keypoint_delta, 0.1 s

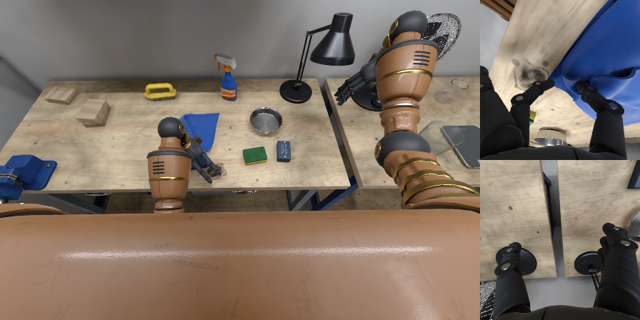R 442 506 552, 0 100 0, -100 0 -2, 126, tips 0 -75 145, 23 74 147, 0 74 147, -23 74 147. L -160 689 381, 20 98 8, -64 7 77, 35, tips 0 37 146, 23 -104 128, 0 -17 147, -23 -104 128. Camera 1621, 0 87 49, 100 0 0

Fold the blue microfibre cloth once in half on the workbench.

R500500500 L500500500497501504503500497t500504500i500500500m500500500r500500500
